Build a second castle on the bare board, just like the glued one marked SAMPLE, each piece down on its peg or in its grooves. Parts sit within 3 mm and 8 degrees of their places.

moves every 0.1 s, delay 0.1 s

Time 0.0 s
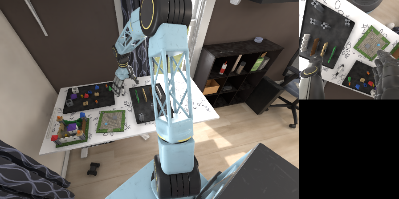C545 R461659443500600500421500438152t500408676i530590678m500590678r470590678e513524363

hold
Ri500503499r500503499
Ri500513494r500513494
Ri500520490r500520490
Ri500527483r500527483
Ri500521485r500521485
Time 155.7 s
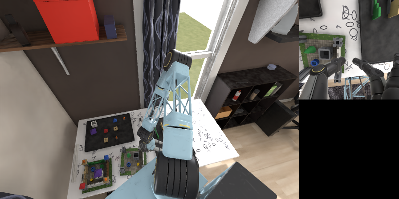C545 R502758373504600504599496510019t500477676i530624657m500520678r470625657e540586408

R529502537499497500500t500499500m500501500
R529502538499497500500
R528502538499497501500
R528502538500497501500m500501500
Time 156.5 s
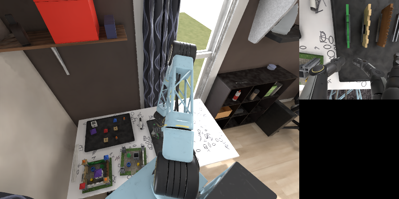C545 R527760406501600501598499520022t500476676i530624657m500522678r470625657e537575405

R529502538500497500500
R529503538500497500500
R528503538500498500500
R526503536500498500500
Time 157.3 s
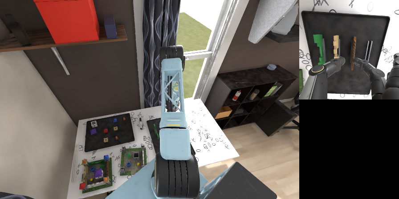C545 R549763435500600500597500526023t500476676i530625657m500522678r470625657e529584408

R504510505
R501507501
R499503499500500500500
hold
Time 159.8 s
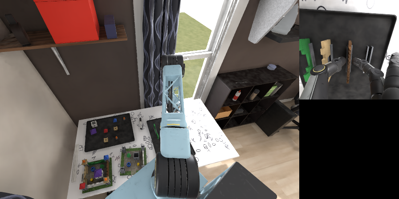C545 R551775437500600500597500526014t500480676i530621660m500517677r470624657e532595411

Rt500507498i500501499m500491497r500498501
Rt500501500i500504496m500500501r500503497
Rt500503500i500504496m500499501
Rt500501500m500500501
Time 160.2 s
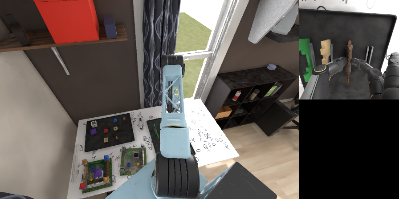C545 R551775437500600500597500526008t500483675i530620661m500514677r470619662e532595411

Rt500508497i500501499m500488495r500502498
Rt500514494i500498502m500479490r500498502
Rt500501500i500505496m500499500r500505495
Rt500505498i500503497m500491497r500504496
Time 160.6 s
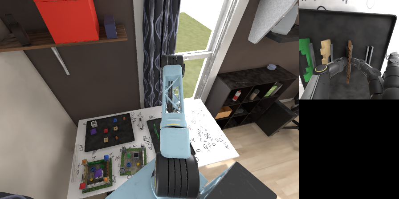C545 R551775437500600500597500526003t500486674i530618663m500512676r470618663e532595411

Rt500511495i500499501m500481491r500499500
Rt500514494i500494505m500477489r500492506
Rt500515494i500493505
Ri500493505r500492506
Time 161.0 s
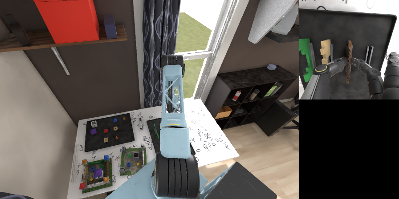C545 R551775437500600500597500526002t500486674i530616664m500511676r470616664e532595411

Rt500514494i500495504r500492505
Ri500493504r500492505
R500499500i500496503r500492505
R500495499i500499500r500492505
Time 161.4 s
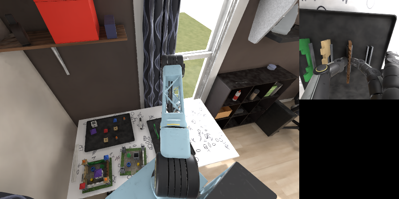C545 R551775437500600500597500526002t500486675i530606672m500511677r470607670e532595411

R500489499r500492504
R500482500i500503498r500493504
R500475500r500494503
R498468498
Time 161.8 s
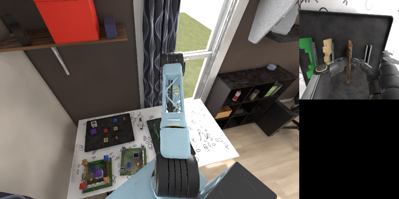C545 R550770437500600500597500526002t500486675i530603673m500511677r470598675e531588410

R493464495
R482469488500499500500
R470479481500496500500
R464489477499491500500
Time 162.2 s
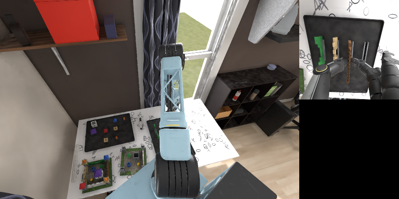C545 R545756433500600501596500527002t500486675i530605672m500511677r470595676e526575405

R464495476499486499500
R466497477500484499500
R469498479500483500500
R472498481500483500500
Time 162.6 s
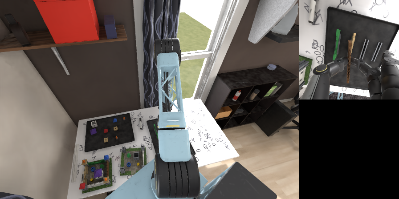C545 R530754423501600501589498546002t500486675i530605672m500511677r470595676e521570403

R474498483500483500500
R475498483499483500500
R477498483499483499500
R476499484500483499500
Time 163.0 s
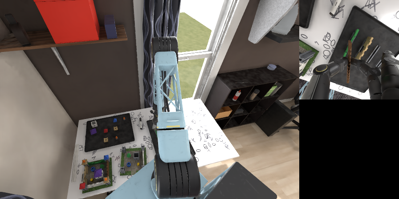C545 R519753416501600501574498567002t500486675i530605672m500511677r470595676e515569402

R476499484500484500500
R477498485500483500500
R478498485500483499500
R476498484501483499500
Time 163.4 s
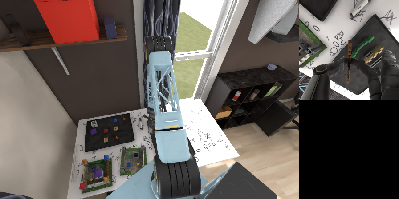C545 R509752409502600502554497584002t500486675i530605672m500511677r470595676e507568400

R476499483500483500500
R477499484500483500500
R476498484500484499500
R474498482500483499500
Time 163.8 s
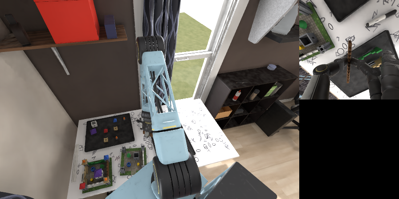C545 R499752402502600503531496595002t500486675i530605672m500511677r470595676e498567398

R472498481500483499500
R471497480500483500500
R468497479501484500500
R465497477501486499500
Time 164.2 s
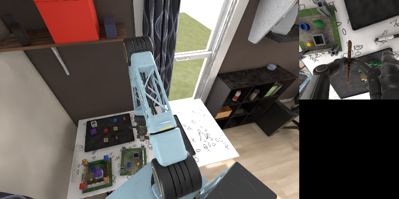C545 R486751394502600504505496600002t500486675i530605672m500511677r470595676e485566393

R463497475500489499500
R464498476500493500500
R468501478
R475506483e477507491
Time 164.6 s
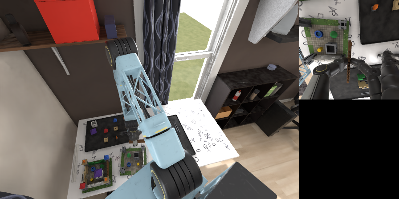C545 R471750383502600505491495599002t500486675i530605672m500511677r470595676e468566385

R482510487
R491511493
R497509498
R500505500
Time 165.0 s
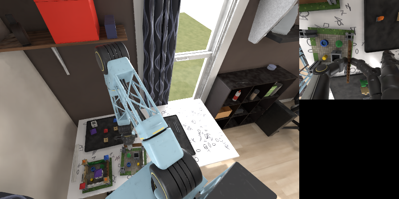C545 R465754379502600505492495600002t500486675i530605672m500511677r470595676e463570385

hold
R500500500
hold
hold
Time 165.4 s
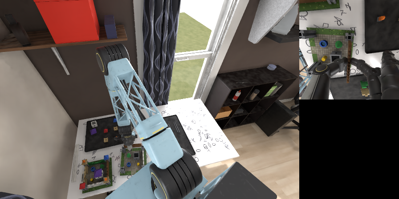C545 R465755379502600505492495600002t500486675i530605672m500511677r470595676e463571385

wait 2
R501499500
hold
R501500500
R500501500
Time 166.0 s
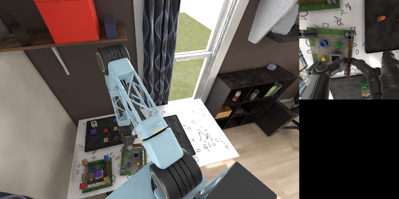C545 R465755379502600505492495600002t500486675i530605672m500511677r470595676e464571386

R500501500
R500501500
R500502500
R500502500
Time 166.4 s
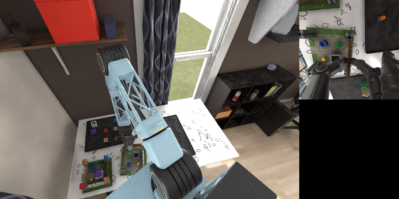C545 R465756379502600505492495600002t500486675i530605672m500511677r470595676e464572386

R500502500
R500503500
R500504500
R500504500
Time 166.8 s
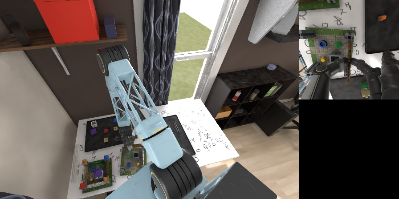C545 R465757379502600505492495600002t500486675i530605672m500511677r470595676e463573386

hold
hold
hold
R500499500
R500498499
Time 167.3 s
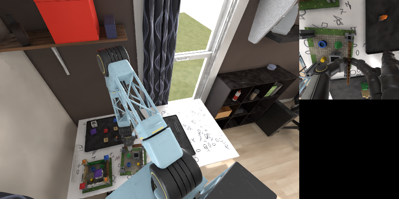C545 R465758379502600505492495600002t500486675i530605672m500511677r470595676e463573387

R500497499
R500497500
hold
hold
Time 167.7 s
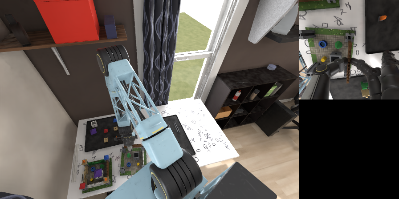C545 R465757379502600505492495600002t500486675i530605672m500511677r470595676e463572386

hold
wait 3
R501500499
hold
hold
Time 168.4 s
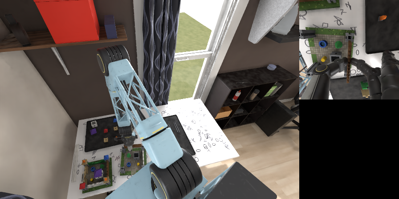C545 R465757378502600505492495600002t500486675i530605672m500511677r470595676e464572386

R500501500
hold
R500502500
R500502500
R500502500
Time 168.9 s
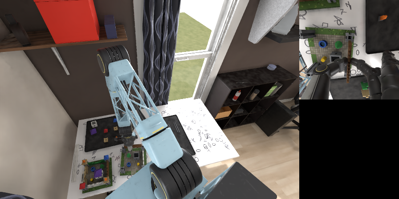C545 R465758378502600505492495600002t500486675i530605672m500511677r470595676e463573387

R500502500
R501502500
hold
R500501500
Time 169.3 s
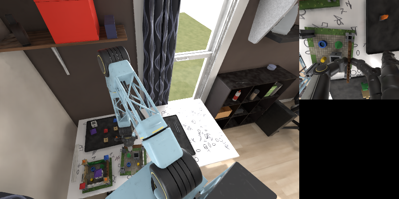C545 R465759378502600505492495600002t500486675i530605672m500511677r470595676e464574387

hold
hold
hold
R500500501500501500500
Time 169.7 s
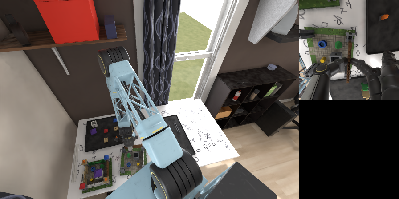C545 R465759378502600505492495600002t500486675i530605672m500511677r470595676e463575388

R499502501
R499503500
R500502500
R500503500
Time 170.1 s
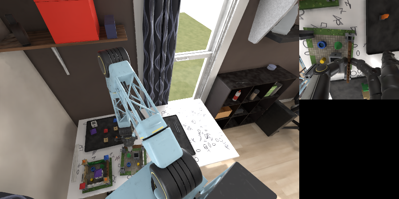C545 R465760379502600505492495600002t500486675i530605672m500511677r470595676e463576388

R500504500
R500505500
R500505500
R500505500
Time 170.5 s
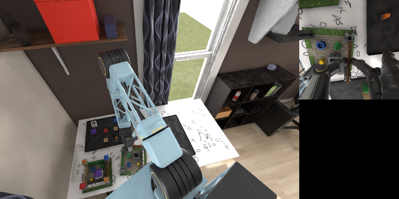C545 R465762379502600505492495600002t500486675i530605672m500511677r470595676e463578389

R500506500
R500506499
R500505500
R500505500
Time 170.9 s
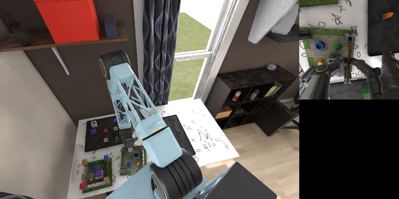C545 R465764379502600505492495600002t500486675i530605672m500511677r470595676e463580390

R500506500
R500506500
R500505500
R500505500
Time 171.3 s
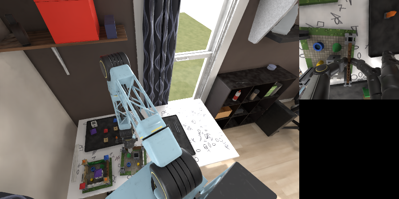C545 R465767379502600505492495600002t500486675i530605672m500511677r470595676e463583391

R500505500
R500505500
R500505500
R500505500
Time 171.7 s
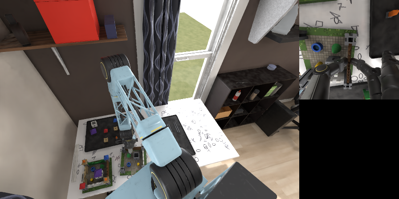C545 R465769379502600505492495600002t500486675i530605672m500511677r470595676e462586392

R500506500
R500506500
R500505500
R500504500
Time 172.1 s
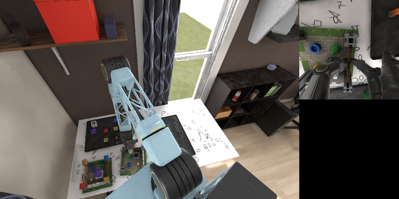C545 R465772379502600505492495600002t500486675i530605672m500511677r470595676e462588393

R501503500
R501503500
R500502500
R500502500
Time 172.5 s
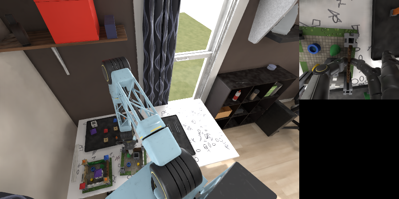C545 R465773379502600505492495600002t500486675i530605672m500511677r470595676e462590393

hold
R500501499
R500502499t500514493m500479490
hold
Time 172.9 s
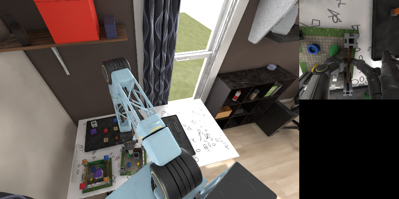C545 R465774379502600505492495600002t500486674i530605672m500511676r470595676e462590393

R500502500
R500500500
hold
hold
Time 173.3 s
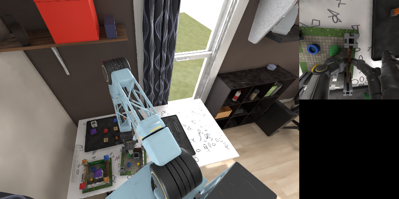C545 R465774379502600505492495600002t500486674i530605672m500511677r470595676e462590393

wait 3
Rt500507497i500501499m500489496
Rt500501500i500501500m500499500
Rt500499500i500501500m500501500
hold
Rt500499499m500500499
Rt500499500i500501499m500501500r500502499
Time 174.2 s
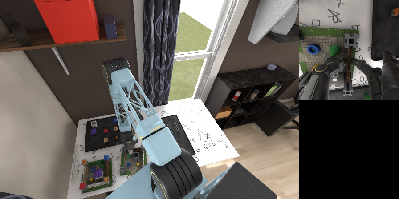C545 R465774379502600505492495600006t500485674i530605672m500514677r470595676e462590393

Rt500495500m500504500
Rm500505500
Ri500507496r500506497
Rt500497501i500510493m500503501r500516491
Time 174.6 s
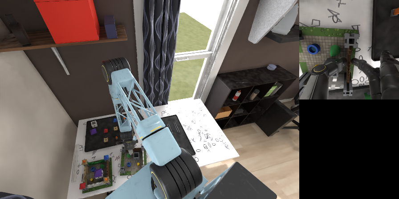C545 R465774379502600505492495600013t500481674i530602674m500518677r470597676e462590393

R500497500i500517488r500517490
R500492500t500498501i500513491r500516489
R500484500r500513490
R500475500i500509492m500501500r500510492
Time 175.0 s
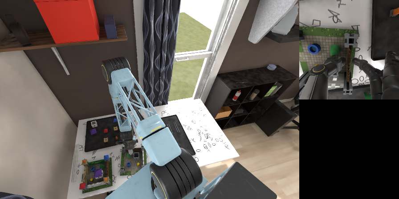C545 R465771379502600505492495600018t500479675i530616665m500520678r470616664e462587392

R500473500i500507494
R500476500i500506495r500503497
R500484501i500503497
R500493500r500501499
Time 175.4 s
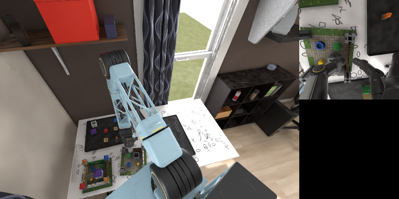C545 R465761379502600505492495600019t500478675i530624657m500520678r470623658e463576388

Ri500501499
Ri500504496
hold
R501497501
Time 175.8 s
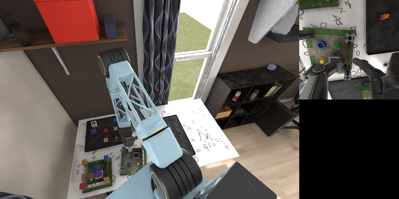C545 R465760379502600505492495600019t500478675i530622659m500521678r470624657e463576388

R503493502
R508490505500502500500t500498500
R515490510500505500500
R521492513500510500500m500501500
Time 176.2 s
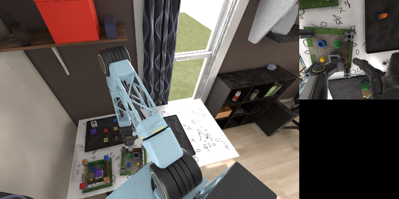C545 R467757381502600505495495600020t500477675i530622659m500521678r470624657e467572388

R525496515499514500500
R526498516499517501500
R525500515500518501500
R523501514500518501500t500499500m500501500
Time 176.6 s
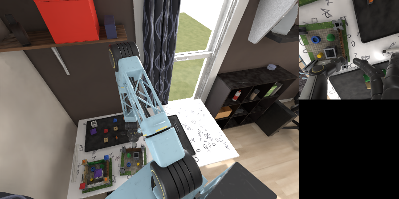C545 R478755387502600504517496599022t500476675i530622659m500521678r470624657e480571394

R521501513500517501500
R520501513500517501500
R519501512499517500500
R519501512499517500500
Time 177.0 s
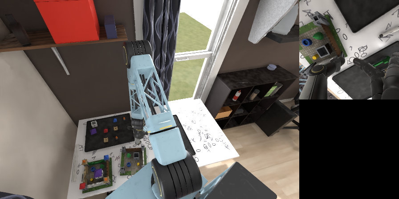C545 R487756393502600503542496591023t500476676i530622659m500522678r470624657e491571398

R518501511500517501500
R519501511500517501500
R519501512500517501500
R518502512500518501500
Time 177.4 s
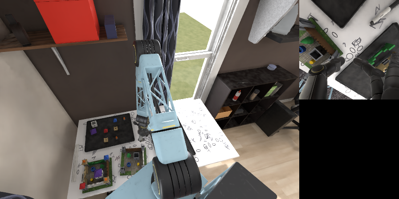C545 R494756398502600502564497577023t500476676i530622659m500522678r470624657e502572401

R519502511500518500500
R521501512500517500500
R521501512500517501500
R522501513499517501500
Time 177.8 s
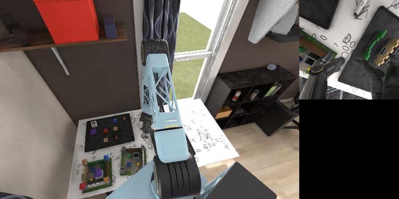C545 R503757403502600501582498557023t500476676i530622659m500522678r470624657e512572403

R524501514499517501500
R524503516500517501500
R528506517500517500500
R526511515500512500500
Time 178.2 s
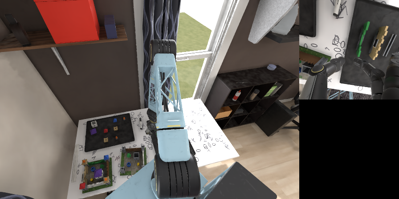C545 R514758409500600500594500534023t500476676i530622659m500522678r470624657e520574405

R518516511500506500500
R511517506
R504513502
R500508500
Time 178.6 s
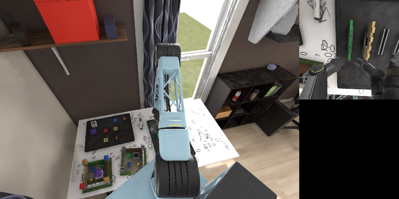C545 R521765413500600499597500526023t500476676i530622659m500522678r470624657e524580407

hold
hold
hold
hold
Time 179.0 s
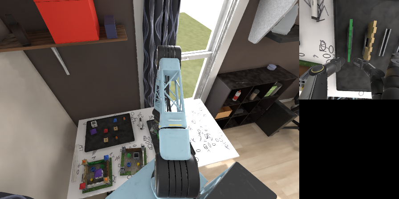C545 R521766413500600500597500526023t500476676i530622659m500522678r470624657e525581408

hold
R500503501i500503498m500499500
R500506501t500503499i500501499m500494498r500498502
R500511500t500499500i500502498m500499500r500501500
R500514499t500505499i500499501m500493498r500498502
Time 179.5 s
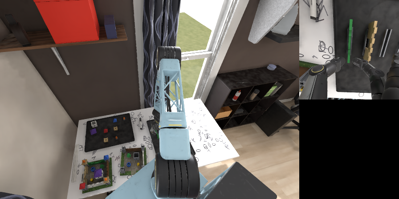C545 R521769414500600500597500526019t500476675i530623658m500519677r470624657e525584408

R500515499t500500501i500501499m500501501r500500499
R501513501t500501500m500498500
R501510500t500499501m500503502r500505496
R500506500i500501499m500503501r500505496
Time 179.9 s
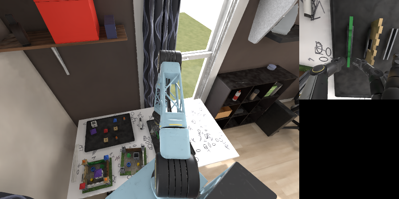C545 R521774413500600499597500526017t500477675i530624657m500518678r470620661e527590410

R500503500
Rm500501500
hold
Rt500502500m500498500
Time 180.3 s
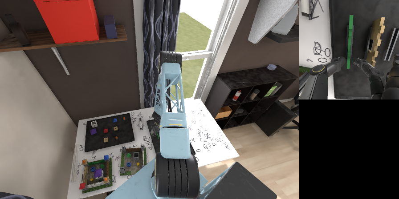C545 R521775413500600500597500526020t500477676i530625657m500520678r470625657e528590410

Rt500502499m500497499
Rt500508498i500496503m500488496r500498502
Rt500503500i500501500m500498500r500499500
Rt500505499i500499501m500494498r500499501
Rt500499501i500502498m500504502r500501499
